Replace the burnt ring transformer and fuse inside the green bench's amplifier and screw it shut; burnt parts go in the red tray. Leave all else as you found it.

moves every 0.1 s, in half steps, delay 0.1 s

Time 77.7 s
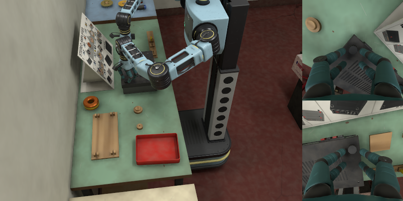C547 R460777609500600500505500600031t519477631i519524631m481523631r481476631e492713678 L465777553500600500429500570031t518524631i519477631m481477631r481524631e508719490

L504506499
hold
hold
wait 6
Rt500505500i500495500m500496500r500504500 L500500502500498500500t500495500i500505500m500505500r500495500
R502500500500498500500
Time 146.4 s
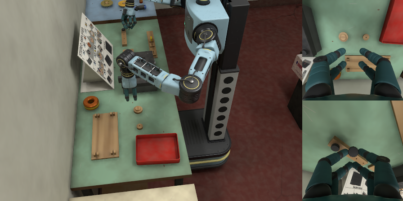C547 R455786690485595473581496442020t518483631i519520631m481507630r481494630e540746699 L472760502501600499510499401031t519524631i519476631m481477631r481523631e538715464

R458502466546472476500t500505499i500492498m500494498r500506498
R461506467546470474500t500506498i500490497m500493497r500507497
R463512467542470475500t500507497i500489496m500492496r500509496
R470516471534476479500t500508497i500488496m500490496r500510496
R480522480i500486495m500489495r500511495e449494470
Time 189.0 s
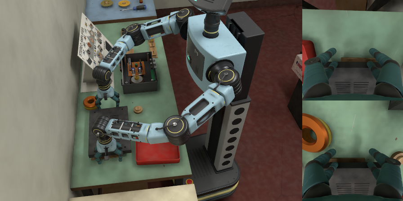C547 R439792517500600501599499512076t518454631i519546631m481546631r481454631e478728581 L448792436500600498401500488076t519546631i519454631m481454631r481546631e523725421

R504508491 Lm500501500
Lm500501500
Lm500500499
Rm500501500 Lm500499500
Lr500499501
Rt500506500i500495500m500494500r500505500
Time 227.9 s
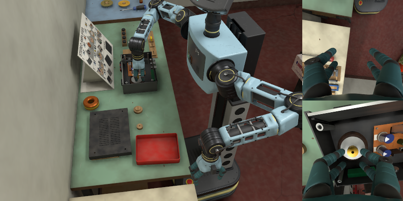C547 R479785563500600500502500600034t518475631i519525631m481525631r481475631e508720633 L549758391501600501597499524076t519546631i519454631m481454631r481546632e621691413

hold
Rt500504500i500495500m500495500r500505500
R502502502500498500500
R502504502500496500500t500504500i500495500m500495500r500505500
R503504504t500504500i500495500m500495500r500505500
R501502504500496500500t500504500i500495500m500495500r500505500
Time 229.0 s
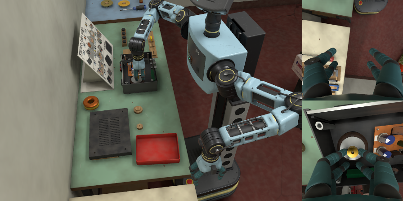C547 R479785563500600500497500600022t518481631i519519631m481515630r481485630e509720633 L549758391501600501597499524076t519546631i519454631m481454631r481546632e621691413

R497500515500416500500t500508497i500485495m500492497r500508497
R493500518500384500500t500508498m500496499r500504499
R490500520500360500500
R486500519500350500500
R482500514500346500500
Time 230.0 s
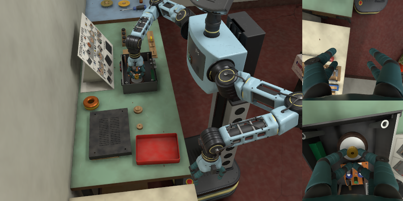C547 R475785567500600500400500490020t519482631i519518631m481507627r481493628e509717635 L549758392501600501597499524076t519546631i519454631m481454631r481546632e621691413

R481500486500344500500
R484500481500344500500
R489500478500344502500
R495500475500344502500
R499500474500344502500
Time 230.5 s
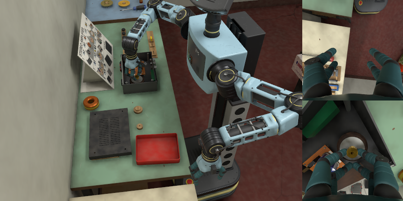C547 R472785565500600500460500408020t519481631i519517631m481507627r481493628e506720632 L549758391501600501597499524076t519546631i519454631m481454631r481546632e621691413

R505500473500344500500e481506486
R509500476500346500500e483502487
R514498479500346500500e486498491
R519498482500346500500i500488496
R522498485500344500500
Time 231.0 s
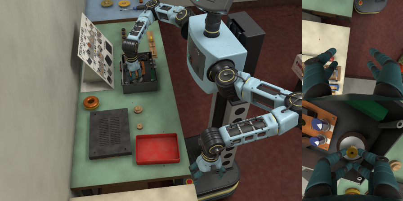C547 R472785561500600500561500421020t519481631i519517631m481507627r481493628e502721629 L549758392501600501597499524076t519546631i519454631m481454631r481546632e621692413

R523500491500344500500
R526500497498344500500
R525500503498344500500
R526500507500344500500
R523500512500344500500
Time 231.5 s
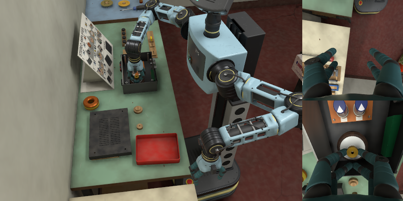C547 R475785559500600500600500504020t519482631i519518631m481507627r481493628e503720630 L549758391501600501597499524076t519546631i519454631m481454631r481546632e621692413

R521500512500352500500
R513500512500392500500
R507498507500438500500
hold
R502496502m500498499r500502499
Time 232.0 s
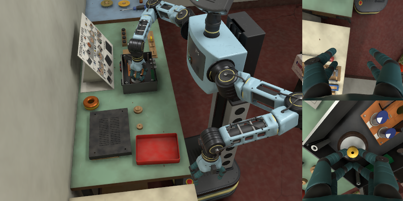C547 R478785561500600500553500585020t519482631i519518631m481507627r481493628e505719632 L549758392501600501597499524076t519546631i519454631m481454631r481546632e621692413

Rt500507498i500487496m500499500
Ri500488496r500501500
hold
Rt500506498m500499500
Ri500489496r500501500
Rm500500499r500500499
Rt500505498m500501500r500499500
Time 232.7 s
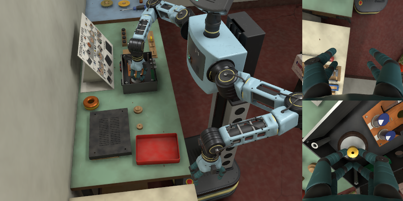C547 R478785561500600500550500587020t519482631i519519631m481507628r481493628e505718632 L549758391501600501597499524076t519546631i519454631m481454631r481546632e621692413

R500496500i500490496
R502494500t500506498i500488496m500499500r500501500
R502490500t500508497i501486495m500497499r500503499
R502486500m500496498r500504498
R502472500
R505456495500502500500m500497499r500503499
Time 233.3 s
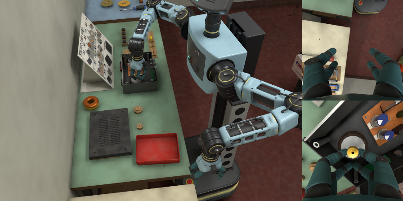C547 R478783561500600500550500587020t519483630i519519631m481507627r481493628e505718632 L549758391501600501597499524076t519546631i519454631m481454631r481546632e621692413

R518442466500520500500i501485495
R532440426500542500500e444512454
R547454382500564500500
R560474351500580500500
R563494336500592500500
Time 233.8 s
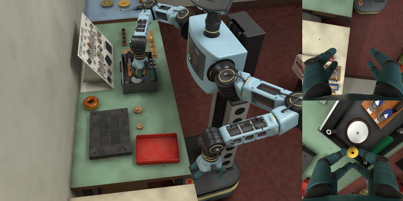C547 R484774549500600500568500573020t519482630i519518631m481507628r481493628e498719626 L549758392501600500597499524076t519546631i519454631m481454631r481546632e621691413

R564512334500598500500
R560544345498594500500
R554574365498584500500
R543596401498558500500
R530604439498534500500
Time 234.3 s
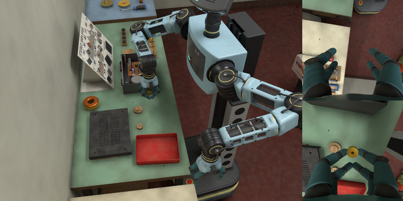C547 R494779521500600501597500525020t519482630i519518631m481507628r481493628e483734595 L549758391501600501597499524076t519546631i519454631m481454631r481546632e621691414

R519594472
R508578490
R504556499
R500540502
hold
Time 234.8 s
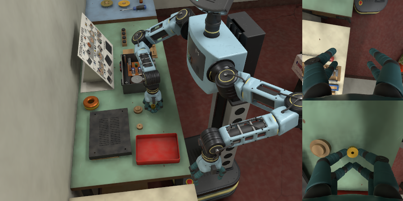C547 R498797513500600501599500511020t519482630i519518631m481507628r481493628e486742587 L549758391501600501597499524076t519546631i519454631m481454631r481546632e621691414

hold
R501504504
hold
hold
hold
hold
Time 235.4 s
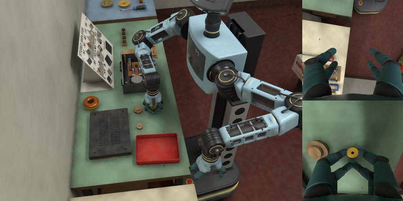C547 R498799513500600500599500511020t519482630i519518631m481507628r481493628e486743587 L549758391501600501597499524076t519546631i519454631m481454631r481546632e621691414

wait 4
R501500504t500504499i501493498m500499499r500501499
Rt499500500i500499500m500499500r500499500
Rt500498500i500502500m500502500r500498500
Rt500496500i500504500m500504501r500496501
Rt500489500i500510500m500516502r500485502
Rt500478500i500520499m500528503r500473503
Rt500484500i500517499m500526502r500474502
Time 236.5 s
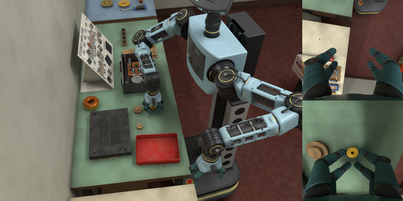C547 R498799513500600500599500511034t518474631i519525632m481515629r481485629e486743588 L549758391501600501597499524076t519546631i519454631m481454631r481546632e621691414

Rm500519501r500481501
hold
Rr500495500
hold
hold
Rm500501500
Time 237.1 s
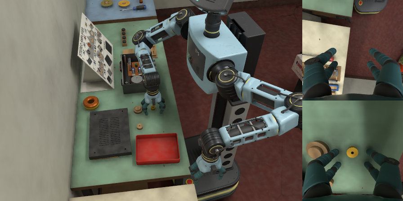C547 R498799513500600500599500511062t518461631i519539631m481538631r481461631e486743588 L549758391501600501597499524076t519546631i519454631m481454631r481546632e621691414

hold
R499470506
R496418511
R488378533
R474368562
R459392598
R447432629
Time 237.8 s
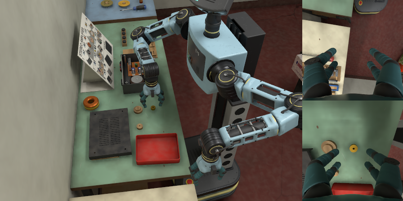C547 R496784517500600500599500511062t518461631i519539631m481539631r481461631e484737591 L549758391501600501597499524076t519546631i519454631m481454631r481546632e621691414

R437466652
R431486663
R430496665
R432498659
R442506636
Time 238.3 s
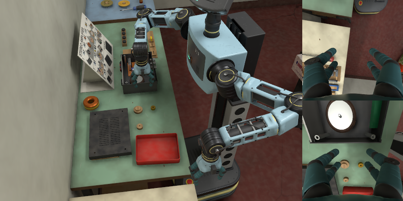C547 R484776544500600499599500511062t518461631i519539631m481539631r481461631e494725619 L549758391501600501597499524076t519546631i519454631m481454631r481546632e621691414

R458518603
R473522567
hold
R495508515
hold
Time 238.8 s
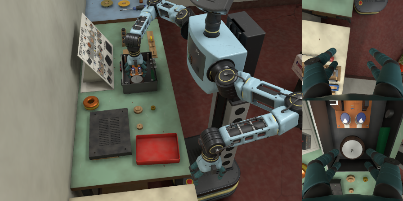C547 R475778564500600500599500511062t518461631i519539631m481539631r481461631e506717633 L549758391501600501597499524076t519546631i519454631m481454631r481546632e621691413

hold
hold
R500514502
R500528502
R500540502
R502542502
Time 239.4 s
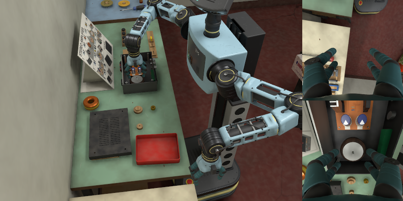C547 R475780564500600500599500511062t518461631i519539631m481539631r481461631e506717633 L549758391501600501597499524076t519546631i519454631m481454631r481546632e621691413

R502536502
R502528502
hold
hold
R502502502
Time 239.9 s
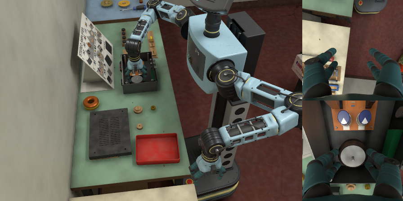C547 R475787564500600500599500511062t518461631i519539631m481539631r481461631e506720632 L549758391501600501597499524076t519546631i519454631m481454631r481546632e621691413

hold
hold
Rt500505500i500495500m500495500r500505500
hold
Rt500505500i500495500m500495500r500505500
Rt500505500i500495500m500495500r500505500
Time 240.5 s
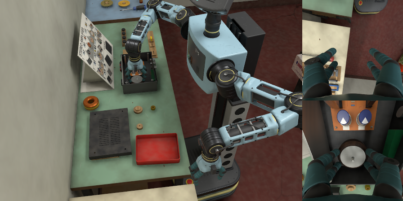C547 R475788564500600500599500511058t518463631i519538631m481537631r481463631e506720632 L549758391501600501597499524076t519546631i519454631m481454631r481546632e621691413

Rt500505500i500495500m500495500r500505500
Rt500505500i500495500m500495500r500505500
Rt500505500i500495500m500499500r500505500
Rt500501500i500499500r500501500
Rt500503499i500494499m500494499r500506499
Rt500505499i500491499m500491499r500508499
hold
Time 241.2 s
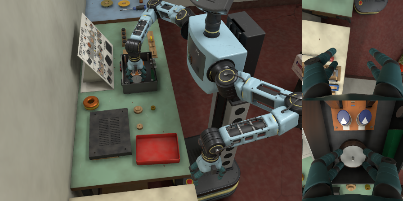C547 R475787564500600500599500511046t518470631i519532631m481532631r481469631e506719632 L549758391501600501597499524076t519546631i519454631m481454631r481546632e621691413

hold
Rt500506499i500492498m500491498r500509498
R500502502t500506499i500491498m500491498r500510498
Rt500507499i500490498m500490498r500511498
Ri500488497m500488497r500512497
hold
R500502502t500507498
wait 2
R500498502
R500496502
R500492502
R502490502
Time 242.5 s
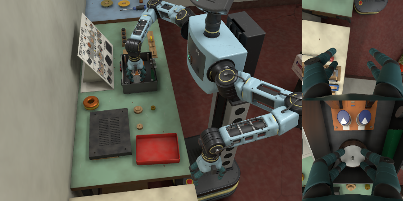C547 R475787564500600500599500511035t519475630i519526630m481526630r481475631e506719632 L549758391501600501597499524076t519546631i519454631m481454631r481546632e621691413

R502486502
R502482502
R500474502
R502464498500502500500
R502450481500512500500
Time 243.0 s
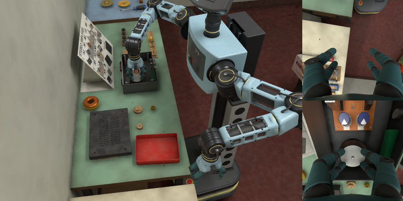C547 R475785564500600500599500511035t519475630i519526630m481526630r481475631e506718632 L549758391501600501597499524076t519546631i519454631m481454631r481546632e621691413

R503440454500526500500
R504454418500546500500
R502472387500562500500
R504490369500572498500
R505494362498578500500
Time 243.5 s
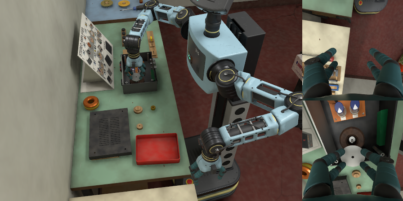C547 R475775554500600500600500490035t519475630i519526630m481526630r481475631e499722626 L549758392501600500597499524076t519546631i519454631m481454631r481546632e621691413

R509498362498580500500
R511504363498580500500
R509528372500576500500
R506552387500570500500
R506576419498548502500e493538424
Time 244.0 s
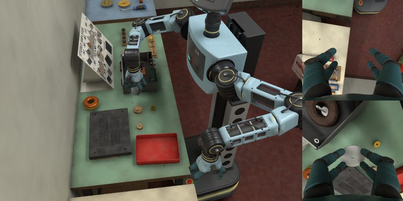C547 R477776527501600500581500441035t519475630i519526630m481526630r481475631e485733601 L549758391501600501597499524076t519546631i519454631m481454631r481546632e621691414

R505584452498528502500
R504576481
R503560495
R502542500
R502528502
